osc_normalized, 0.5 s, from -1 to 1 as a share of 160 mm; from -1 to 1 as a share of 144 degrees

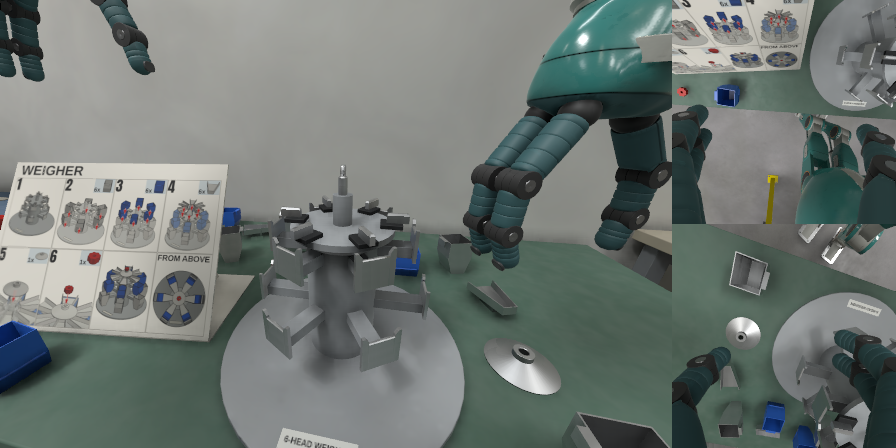R 425 -15 243, 0 0 -100, -64 77 0, 92, tips 0 -57 146, 12 52 147, -12 52 147. L 301 413 388, 0 0 -100, 35 -94 0, 126, tips 0 75 145, 12 -74 147, -12 -74 147. Base. Head 30 21. Camera 188 47 321, 81 47 -36, 50 -87 0

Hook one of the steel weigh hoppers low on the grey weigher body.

[-0.064, -0.361, -0.363, 0.000, 0.002, 0.303, -0.17, 0.000, 0.039, 0.001, 0.000, -0.029, -0.001, 0.000, -0.029, -0.001, 0.000, 0.000, 0.000, 0.000, 0.000, 0.000, -1.00, 0.000, 0.000, 0.000, 0.000, 0.000, 0.000, 0.000, 0.000, 0.000, 0.000, 0.000, 0.000, 0.000, 0.000]
